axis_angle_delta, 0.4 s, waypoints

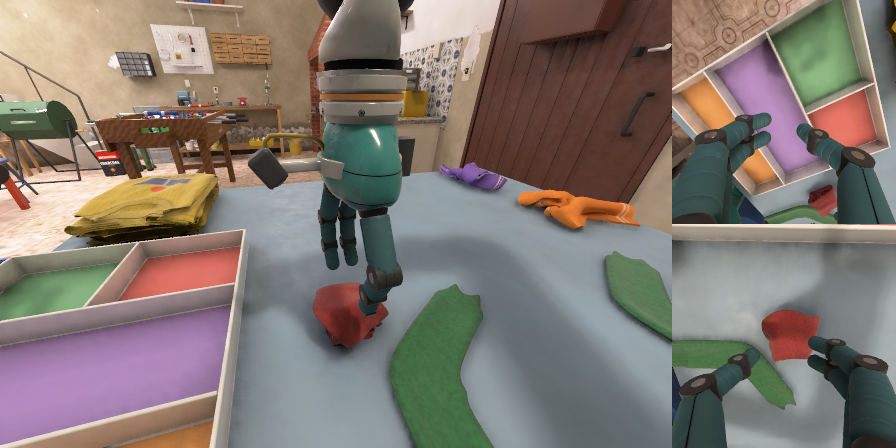R 377 -88 80, 0 0 -100, 100 7 0, 53, tips 0 -36 146, 12 34 147, -12 34 146. L 420 241 143, 0 0 -100, 87 -50 0, 27, tips 0 23 146, 12 -22 147, -12 -22 147. Base. Head -14 29. Camera 196 -23 243, 85 -22 -48, -25 -97 0

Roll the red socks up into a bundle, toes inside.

right position: 2.1 -0.2 1.5; gripper: 7.3; thumb: 0.0 -1.0 0.0; index: 0.0 1.0 0.0; middle: 0.0 1.0 0.0
left position: 0.0 0.0 0.0; thumb: 0.0 0.0 0.0; index: 0.0 0.0 0.0; middle: 0.0 0.0 0.0
base: 0.0 0.0 0.0
